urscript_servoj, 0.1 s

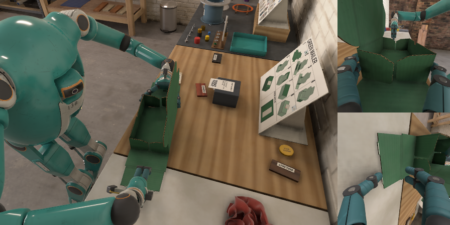R joints 49 69 -30 89 116 -75 -77, 482 -248 40, -4 71 -71, -5 70 71, 49, tips 0 -34 145, 12 33 147, -12 32 146. L joints 35 54 -24 97 136 -56 3, 454 118 71, 7 -99 -14, -100 -7 0, 126, tips 0 85 139, 12 -77 144, -12 -78 144. Torso joints 431. Base. Camera 631 -620 742, -14 71 -70, 98 20 1
servoj([0.8539, 1.1982, -0.5266, 1.5600, 2.0164, -1.3005, -1.3392]) # right
rq_move(155) # right
set_thumb([0.000, -0.034, 0.145]) # right
set_index([0.012, 0.033, 0.147]) # right
set_middle([-0.012, 0.032, 0.146]) # right
servoj([0.6055, 0.9415, -0.4236, 1.6936, 2.3668, -0.9791, 0.0504]) # left
rq_move(0) # left
set_thumb([0.000, 0.085, 0.139]) # left
set_index([0.012, -0.077, 0.144]) # left
set_middle([-0.012, -0.078, 0.144]) # left
set_torso([0.431])
set_base([0.000, 0.000, 0.0000])

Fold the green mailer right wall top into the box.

set_thumb([0.000, -0.033, 0.145]) # right
servoj([0.6010, 0.9298, -0.4162, 1.6859, 2.3769, -0.9872, 0.0392]) # left
set_thumb([0.000, 0.075, 0.144]) # left
set_index([0.012, -0.070, 0.147]) # left
set_middle([-0.012, -0.068, 0.148]) # left
